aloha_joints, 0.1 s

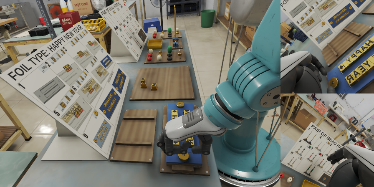R joints 41 8 -35 118 8 -114 38, 464 -89 320, 0 0 -100, 100 0 0, 96, tips 15 -12 123, 21 106 124, 4 106 125. L joints -21 88 -52 91 -61 -24 164, 214 573 34, 0 0 -100, -96 -28 0, 19, tips 17 -23 107, 17 -70 108, 6 -43 74. Torso joints 426. Base. Camera 170 821 379, 38 -73 -56, -92 -38 -13
[-0.360, 1.534, -0.908, 1.585, -1.062, -0.427, 2.865, 0.19, 0.017, -0.023, 0.107, 0.017, -0.070, 0.108, 0.006, -0.043, 0.074, 0.723, 0.138, -0.609, 2.055, 0.141, -1.994, 0.668, 1.00, 0.015, -0.012, 0.123, 0.021, 0.106, 0.124, 0.004, 0.106, 0.125, 0.426, 0.000, 0.000, 0.000]

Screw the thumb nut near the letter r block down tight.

[-0.380, 1.621, -0.927, 1.683, -0.951, -0.486, 2.844, 0.23, 0.017, -0.020, 0.107, 0.017, -0.073, 0.108, 0.006, -0.043, 0.074, 0.723, 0.138, -0.608, 2.055, 0.141, -1.994, 0.668, 1.00, 0.015, -0.012, 0.123, 0.021, 0.106, 0.124, 0.004, 0.106, 0.125, 0.426, 0.000, 0.000, 0.000]
